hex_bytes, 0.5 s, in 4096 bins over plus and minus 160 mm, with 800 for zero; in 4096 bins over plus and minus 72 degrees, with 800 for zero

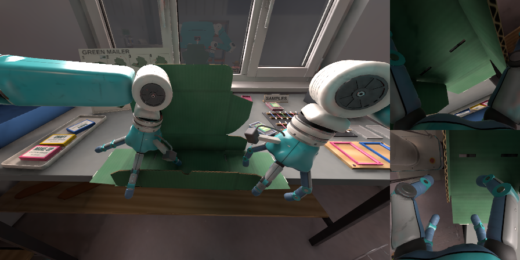R 166 264 184, -21 98 1, 72 15 68, 90, tips 0 -52 124, 51 0 123, 0 52 123, -51 0 123. L -149 277 245, -33 94 -1, 7 2 -100, 126, tips 0 103 102, 103 0 102, 0 -104 101, -103 0 102. Base. Head 0 35. Camera 1043, 0 57 82, 100 0 0

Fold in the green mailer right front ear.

92B9297FE7FE80082571F8008507FA7828007FA8007827F98798007FA7FD8087F97FF7F780300080080080080080080080080C809800800800800800800800800
